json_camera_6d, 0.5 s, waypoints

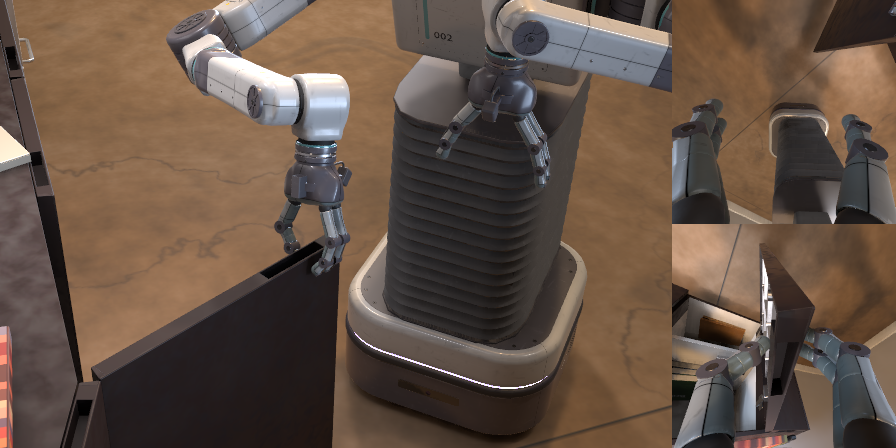R -39 53 1456, -6 96 26, 83 20 -53, 29, tips 0 -24 146, 12 22 147, -12 22 147. L 224 -89 1418, -3 82 57, -91 -26 33, 126, tips 0 75 145, 12 -74 147, -12 -74 147. Camera 1607, 3 -82 -57
{"right": {"position": [-0.039, 0.053, 1.456], "rotation": [0.557, -0.182, 0.810, 0.828, 0.197, -0.525], "gripper": 0.029, "thumb": [0.000, -0.024, 0.146], "index": [0.012, 0.022, 0.147], "middle": [-0.012, 0.022, 0.147]}, "left": {"position": [0.224, -0.089, 1.418], "rotation": [-0.415, 0.509, -0.754, -0.909, -0.258, 0.326], "gripper": 0.126, "thumb": [0.000, 0.075, 0.145], "index": [0.012, -0.074, 0.147], "middle": [-0.012, -0.074, 0.147]}}

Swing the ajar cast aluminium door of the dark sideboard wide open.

{"right": {"position": [0.041, 0.114, 1.374], "rotation": [0.731, -0.081, 0.678, 0.678, 0.196, -0.708], "gripper": 0.027, "thumb": [0.000, -0.022, 0.145], "index": [0.012, 0.021, 0.147], "middle": [-0.012, 0.022, 0.147]}, "left": {"position": [0.225, -0.089, 1.417], "rotation": [-0.416, 0.509, -0.754, -0.909, -0.258, 0.327], "gripper": 0.126, "thumb": [0.000, 0.075, 0.145], "index": [0.012, -0.074, 0.147], "middle": [-0.012, -0.074, 0.147]}}
